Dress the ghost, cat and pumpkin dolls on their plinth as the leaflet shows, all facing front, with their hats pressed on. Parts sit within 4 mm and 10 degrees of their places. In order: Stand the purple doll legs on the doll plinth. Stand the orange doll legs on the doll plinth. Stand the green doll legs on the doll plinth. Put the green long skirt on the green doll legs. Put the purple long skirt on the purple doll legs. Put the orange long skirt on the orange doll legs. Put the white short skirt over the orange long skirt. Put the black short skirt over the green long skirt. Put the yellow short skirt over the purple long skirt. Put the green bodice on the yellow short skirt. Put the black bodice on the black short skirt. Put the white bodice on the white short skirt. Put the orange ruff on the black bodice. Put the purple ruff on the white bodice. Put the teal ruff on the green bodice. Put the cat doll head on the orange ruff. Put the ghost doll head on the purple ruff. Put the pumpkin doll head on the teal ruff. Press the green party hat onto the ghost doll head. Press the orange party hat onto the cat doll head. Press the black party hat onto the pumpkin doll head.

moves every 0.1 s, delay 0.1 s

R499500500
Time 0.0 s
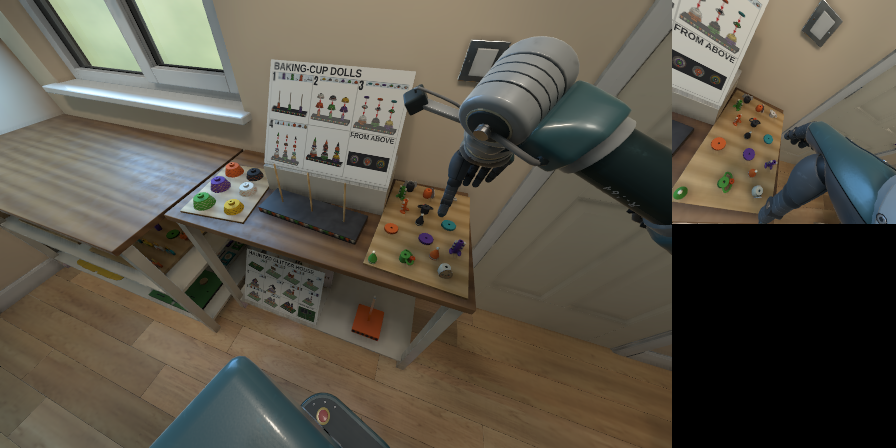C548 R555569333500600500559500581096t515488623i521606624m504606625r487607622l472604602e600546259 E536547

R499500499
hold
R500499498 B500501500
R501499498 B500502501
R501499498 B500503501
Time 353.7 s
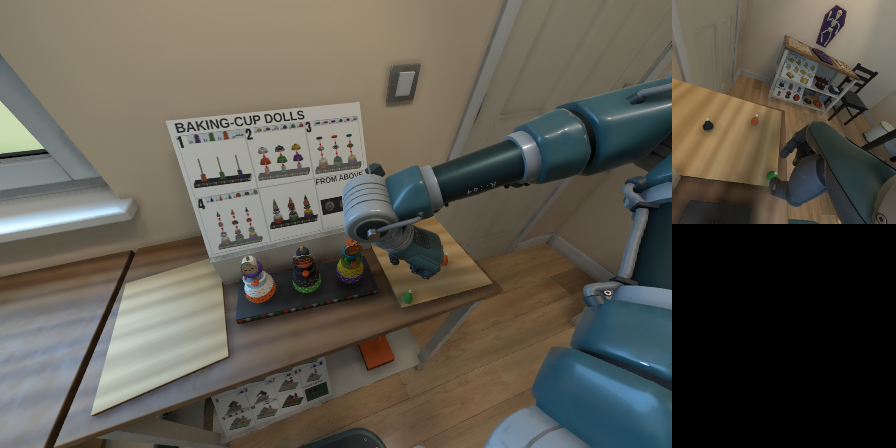C544 R539598321501597523600500496017t515524624i516569625m506544573r490540565l479539558e582515300 E486543

R511534489501506499500r500500501
R507533492501505499500
R503530495e502525512
R501526498
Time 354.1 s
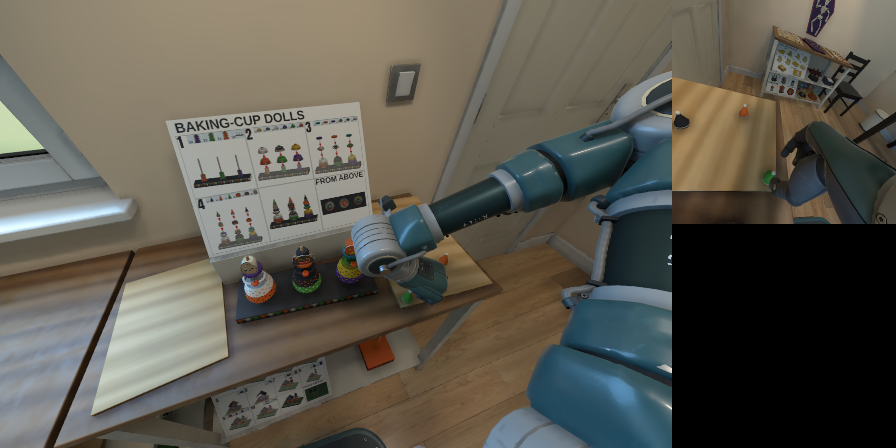C544 R543612317504597525599499488020t515523624i515571626m506544574r490540566l479539560e583523304 E486543

R501521500
R500515500e502515505
R499510500e506516503
R499506500e506513501
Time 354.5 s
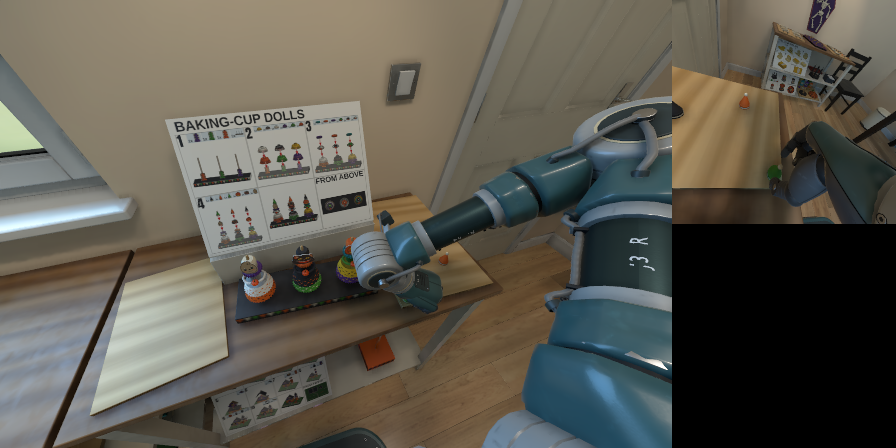C544 R544620317504597525599499488020t515523624i515571626m506544574r490540566l479539560e583531308 E486543

Re504507500
hold
hold
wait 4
R498503498i500499500
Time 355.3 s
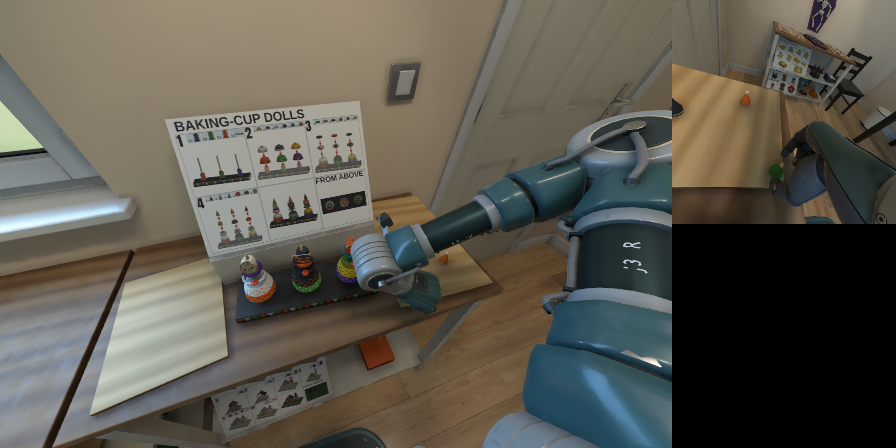C544 R544621317504597525599499488020t515523624i515571626m506544574r490540566l479539560e584534309 E486543

R497505498t500501500
R497506499
R498506499
R499507498
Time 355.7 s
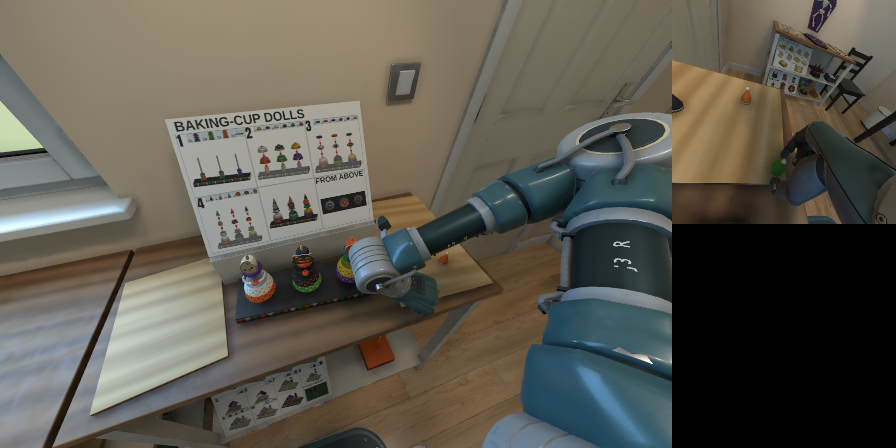C544 R543623317504597525599499488019t515523624i515571626m506544574r490540566l479539560e583535310 E486543

R499506498
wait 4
Ri500499500
hold
hold
Rt500505500i500494500
hold
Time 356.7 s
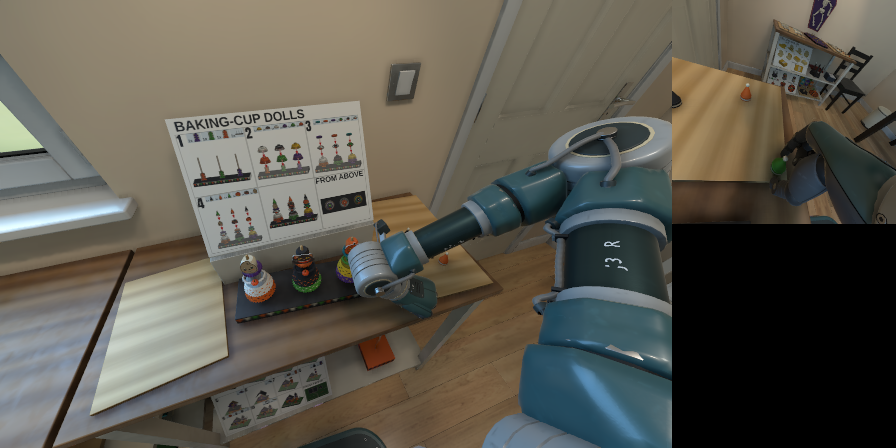C544 R543625317504597525599499488019t515523624i515571626m506544574r490540566l479539560e582537311 E486543

Rt500504500i500493499
Rt500504500i501493499
Rt500504500
Rt500501500i500498500
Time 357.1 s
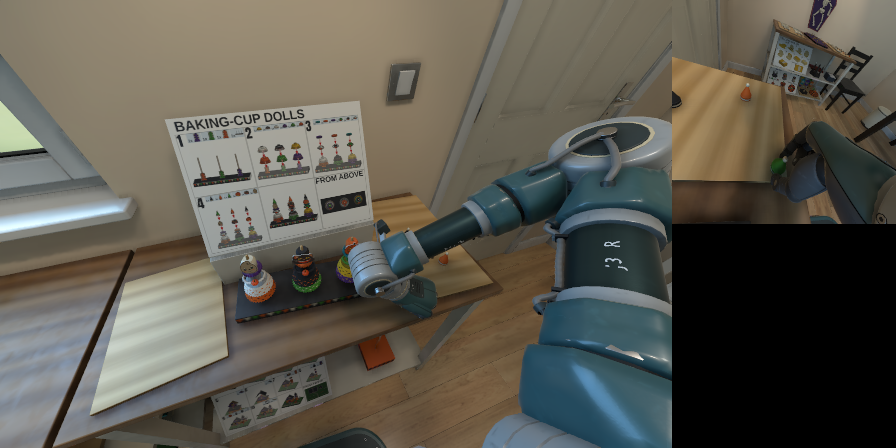C544 R543625317504597525599499488011t515528624i515565625m506544574r490540566l479539560e582537311 E486543

Rt500505498i500495498m500500498r500500498l500500498
Rm500500497r500500497
Rt500507498i500493498m500500497r500500497l501500497
Rt500506499i500495499m500500497r500500497
Rt500505499m500500497l500501498
